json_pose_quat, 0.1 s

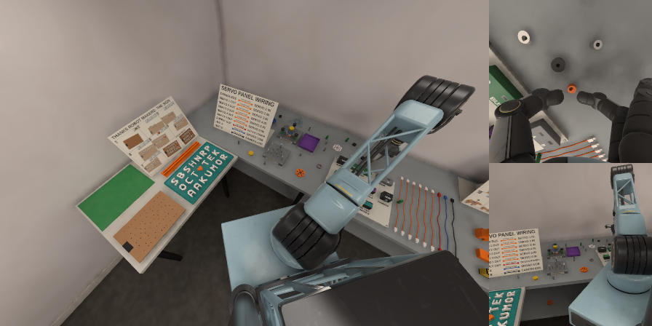R 387 -747 29, 0 -1 -100, 22 -98 1, 21, tips 0 -23 158, 30 122 160, 0 21 160, -30 121 160. Base. Camera 10 186 871, 54 -13 -83, -24 -97 0
{"arm": {"position": [0.387, -0.747, 0.029], "rotation": [0.005, 0.994, 0.110, 0.001], "gripper": 0.021, "thumb": [0.000, -0.023, 0.158], "index": [0.030, 0.122, 0.160], "middle": [0.000, 0.021, 0.160], "ring": [-0.030, 0.121, 0.160]}, "base": [0.000, 0.000, 0.000]}

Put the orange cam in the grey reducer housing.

{"arm": {"position": [0.389, -0.749, 0.022], "rotation": [0.004, 0.974, 0.227, 0.002], "thumb": [0.000, -0.023, 0.157], "index": [0.030, 0.126, 0.156], "middle": [0.000, 0.020, 0.160], "ring": [-0.030, 0.125, 0.157]}}
